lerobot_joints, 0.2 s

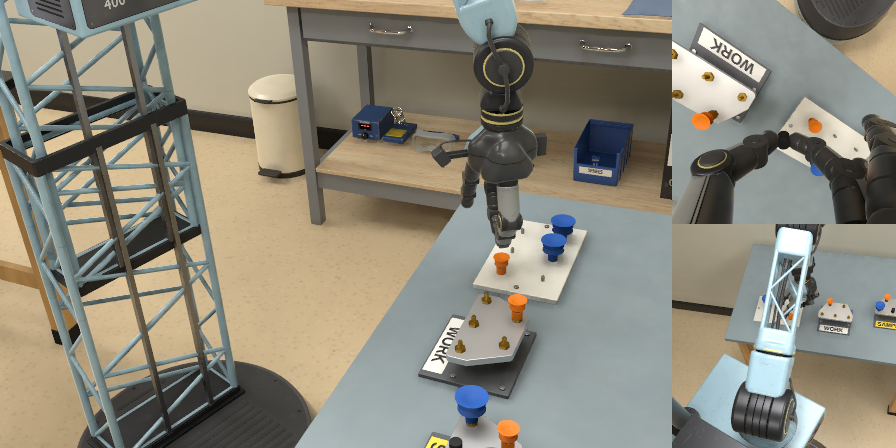R joints -17 62 7 101 -19 18 -102, 654 244 990, 0 0 -100, -77 64 0, 10, tips 0 -18 175, 30 100 174, 0 15 177, -30 100 174. Torso joints 853. Camera 1327 -689 1709, -64 57 -52, 70 71 -8
{"j1.pos": -16.8, "j2.pos": 61.9, "j3.pos": 6.9, "j4.pos": 100.6, "j5.pos": -19.1, "j6.pos": 18.4, "j7.pos": -101.7, "grip.pos": 6, "thumb_x.pos": 0.0, "thumb_y.pos": -18.0, "thumb_z.pos": 175.2, "index_x.pos": 30.3, "index_y.pos": 100.3, "index_z.pos": 174.4, "middle_x.pos": 0.0, "middle_y.pos": 14.9, "middle_z.pos": 177.5, "ring_x.pos": -30.3, "ring_y.pos": 100.3, "ring_z.pos": 174.4, "t1.pos": 853.1}

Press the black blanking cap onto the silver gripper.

{"j1.pos": -13.0, "j2.pos": 62.1, "j3.pos": 7.4, "j4.pos": 100.3, "j5.pos": -20.5, "j6.pos": 18.8, "j7.pos": -104.0, "grip.pos": 0, "thumb_x.pos": 0.0, "thumb_y.pos": -4.3, "thumb_z.pos": 169.9, "index_x.pos": 30.3, "index_y.pos": 100.0, "index_z.pos": 174.6, "middle_x.pos": 0.0, "middle_y.pos": -6.4, "middle_z.pos": 168.0, "ring_x.pos": -30.3, "ring_y.pos": 100.0, "ring_z.pos": 174.6, "t1.pos": 853.1}
